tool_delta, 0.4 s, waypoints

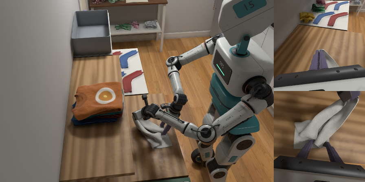R 167 1213 1026, -31 95 -3, -9 0 100, 60. L -8 1138 1085, -38 71 60, 85 0 53, 4. Base. Camera 2006, 0 66 75, 100 0 0

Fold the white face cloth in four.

R499497504500500500484 L500500500500500500497
